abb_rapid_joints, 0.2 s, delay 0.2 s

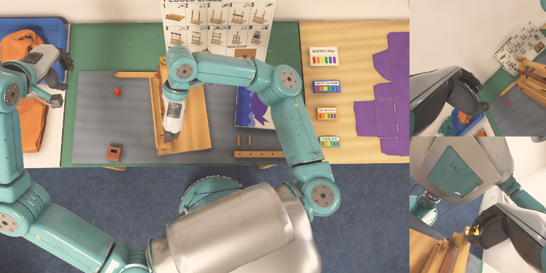R joints 93 12 -65 85 121 -93 -75, 385 32 347, 7 21 -98, -87 49 5, 16, tips 15 32 124, 23 65 125, 6 62 125. L joints 114 37 -62 74 85 -95 13, 560 223 508, 0 0 -100, -91 42 0, 33, tips 15 -23 125, 24 -70 125, 7 -71 126. Torso joints 331. Base. Camera 188 13 1154, 16 -7 -98, -38 -93 0
T_ROB_R: MoveAbsJ [93.2,12.2,-65.2,84.8,121.2,-92.6,-74.7], vmax, fine, tool0;
T_ROB_R: g_MoveTo 16.5;
T_ROB_R: Set_thumb [15.3,31.6,124.3];
T_ROB_R: Set_index [23.3,64.6,125.1];
T_ROB_R: Set_middle [5.7,61.6,124.8];
T_ROB_L: MoveAbsJ [113.8,37.1,-62.2,74.3,84.6,-94.8,13.3], vmax, fine, tool0;
T_ROB_L: g_MoveTo 32.7;
T_ROB_L: Set_thumb [15.5,-22.9,124.6];
T_ROB_L: Set_index [23.8,-70.1,125.2];
T_ROB_L: Set_middle [6.8,-71.0,125.7];
Set_torso [330.9];
Set_base [0.0,0.0,0.0];

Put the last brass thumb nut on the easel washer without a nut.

T_ROB_R: MoveAbsJ [91.9,12.1,-65.8,85.2,120.1,-91.8,-75.2], vmax, fine, tool0;
T_ROB_R: g_MoveTo 2.0;
T_ROB_R: Set_thumb [15.4,46.6,119.3];
T_ROB_R: Set_index [22.0,55.8,122.4];
T_ROB_R: Set_middle [5.7,56.6,122.8];
T_ROB_L: g_MoveTo 33.1;
T_ROB_L: Set_thumb [15.6,-23.4,124.7];
T_ROB_L: Set_index [23.8,-70.8,125.1];
T_ROB_L: Set_middle [6.8,-70.9,125.7];
Set_base [-0.1,-0.1,0.0];
